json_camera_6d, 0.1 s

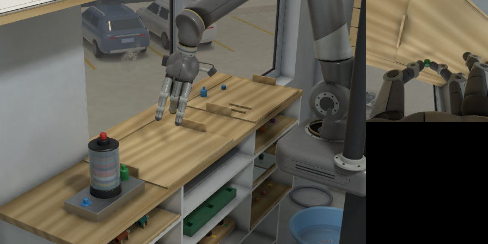R -28 -52 1879, -21 88 42, -15 39 -91, 11, tips 0 -19 175, 30 94 176, 0 16 178, -30 95 176. Base. Camera 812, 1 -92 -39
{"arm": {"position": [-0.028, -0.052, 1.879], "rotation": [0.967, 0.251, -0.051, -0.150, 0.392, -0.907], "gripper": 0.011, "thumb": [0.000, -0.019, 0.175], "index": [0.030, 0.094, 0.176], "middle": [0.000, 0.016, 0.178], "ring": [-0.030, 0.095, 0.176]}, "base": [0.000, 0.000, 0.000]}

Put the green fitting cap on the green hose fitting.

{"arm": {"position": [-0.042, -0.033, 1.835], "rotation": [0.977, 0.198, 0.072, -0.011, 0.390, -0.921], "gripper": 0.000, "thumb": [0.000, -0.011, 0.172], "index": [0.030, 0.094, 0.176], "middle": [0.000, 0.006, 0.174], "ring": [-0.030, 0.095, 0.176]}, "base": [0.000, 0.000, 0.000]}
